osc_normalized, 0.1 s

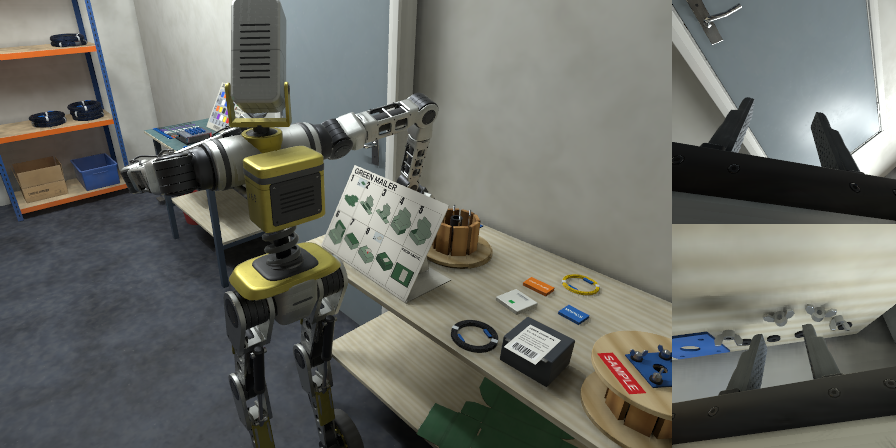R 134 -688 840, 18 -64 -74, 97 26 0, 40. L 405 -205 1205, 50 -87 0, 71 41 57, 62. Base. Camera -1032 486 1620, 74 -49 -46, -56 -83 -2

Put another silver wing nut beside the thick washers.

[-0.003, 0.000, -0.025, 0.000, 0.000, 0.000, 0.28, 0.000, 0.000, 0.000, 0.000, 0.000, 0.000, -0.13, 0.000, 0.000, 0.000]
